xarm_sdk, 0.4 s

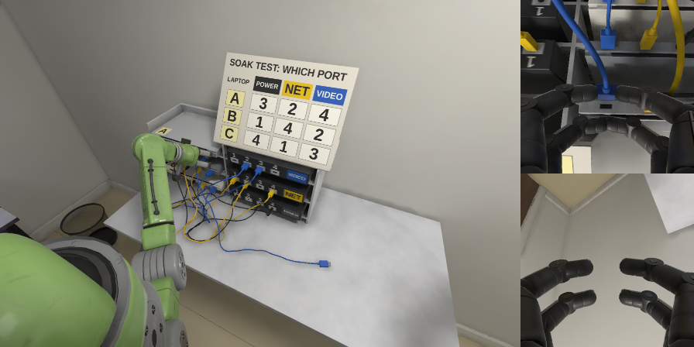R 511 -435 1100, 51 -35 -79, 57 82 0, 24, tips 19 -21 130, 18 20 131, -18 20 130, -18 -20 131. L 627 504 1025, 77 -2 -63, 2 100 0, 14, tips 18 14 131, 18 -16 131, -18 -5 130, -18 5 130. Base. Head 25 41. Camera 110 36 1532, 68 32 -66, 42 -91 0
right.set_servo_cartesian([510.6, -434.5, 1100.5, -180.0, 38.0, 145.2])
right.set_gripper_position(165)
right.move_thumb(18.5, -20.6, 130.1)
right.move_index(18.4, 19.9, 130.8)
right.move_middle(-18.4, 20.0, 130.4)
right.move_ring(-18.4, -19.9, 130.8)
left.set_servo_cartesian([627.1, 504.2, 1024.6, -179.6, 50.7, 179.1])
left.set_gripper_position(96)
left.move_thumb(18.4, 13.9, 130.9)
left.move_index(18.4, -16.4, 130.7)
left.move_middle(-18.4, -5.1, 130.1)
left.move_ring(-18.4, 5.1, 130.4)
base.move(0.0, 0.0, 0.0)
head.move(24.9, 41.3)

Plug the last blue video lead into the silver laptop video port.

right.set_servo_cartesian([510.1, -434.8, 1100.6, -180.1, 38.0, 145.1])
right.set_gripper_position(164)
right.move_thumb(18.5, -20.6, 130.0)
right.move_index(18.4, 19.8, 130.9)
right.move_middle(-18.4, 20.4, 130.3)
right.move_ring(-18.4, -20.0, 130.8)
left.set_servo_cartesian([632.1, 503.2, 1027.5, -179.5, 50.6, 179.2])
left.set_gripper_position(0)
left.move_thumb(18.4, 3.9, 125.5)
left.move_index(18.4, -1.3, 123.4)
left.move_middle(-18.4, 8.0, 122.6)
left.move_ring(-18.4, -8.0, 121.9)
base.move(0.0, -0.1, 0.0)
head.move(24.8, 41.3)
